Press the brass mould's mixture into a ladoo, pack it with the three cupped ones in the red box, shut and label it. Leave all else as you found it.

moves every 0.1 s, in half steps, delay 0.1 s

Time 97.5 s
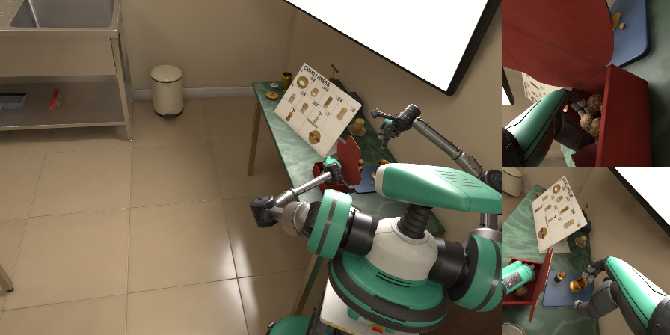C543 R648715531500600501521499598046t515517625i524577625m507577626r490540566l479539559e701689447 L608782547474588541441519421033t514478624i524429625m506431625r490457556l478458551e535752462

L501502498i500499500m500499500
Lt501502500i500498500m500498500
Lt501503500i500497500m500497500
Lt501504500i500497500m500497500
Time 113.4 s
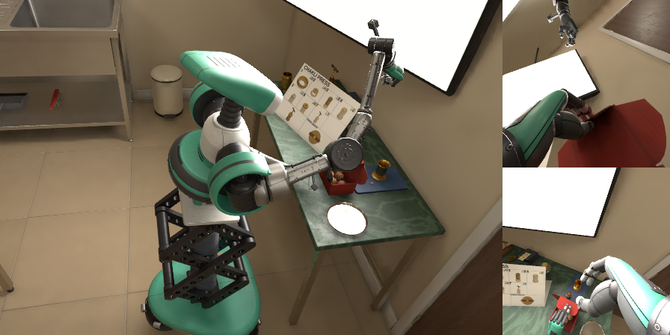C543 R621649529490591541597500524030t515525624i524569625m507569625r490540566l479539560e579665445 L626748543598504521496600499004t516460625i525442627m506442627r490457556l478458551e500754559

Lt500504500i499498499m500498499
Lt499511500i500493499m500492499r500502503l500501501
L502502501t499514499i499487498m501486498r500502506l501502505
Lt500511500i499488498m501486498l500502504
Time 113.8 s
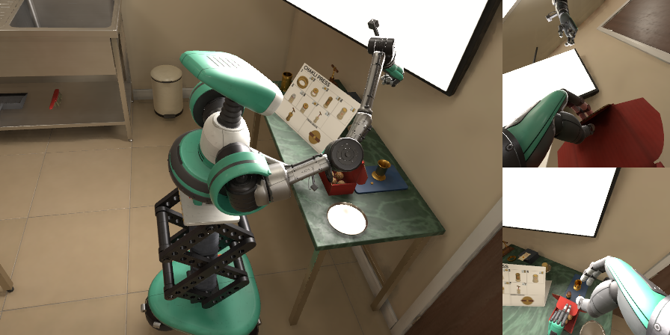C543 R621649529490591541597500524030t515525624i524569625m507569625r490540566l479539560e579665445 L626749543598505521495600499022t515470624i525433625m506433625r490459559l478459553e500754559

Lt500505500i498492498m501490499l501502505
Lm500497500r500500502l500501504
Li500502501m500505501r500500503l501500504
Li501504502r500500503l500500502
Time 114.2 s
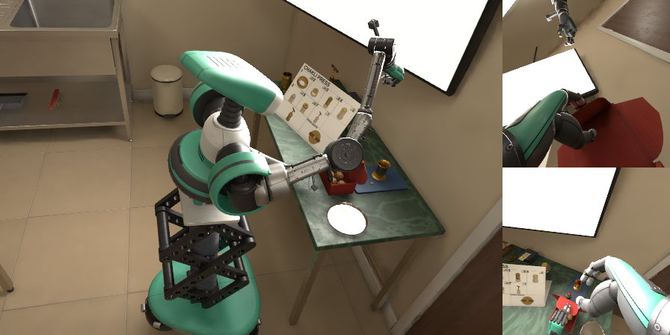C543 R621649529490591541597500524030t515525624i524569625m507569625r490540566l479539560e579665445 L627749543598506521495600499036t515476624i523426624m506424624r490459563l479461558e500754559

Li501505501m500505501r500500504
Lm500504500r500500502
L500500500i500503500
L484500496i500503500m500503500
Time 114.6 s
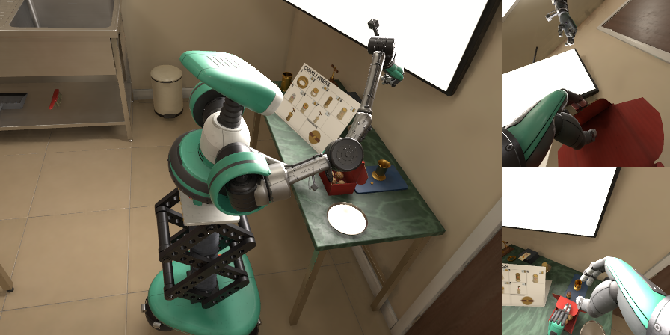C543 R621649529490591541597500524030t515525624i524569625m507569625r490540566l479539560e579665445 L626749543598505522495600499031t515476624i524430625m507430625r490460567l478461559e500754559

L465498490
L447494488
R498500499 L439486487500500500500
R502522490e509512478 L449476497493498517500i499500500e467502506
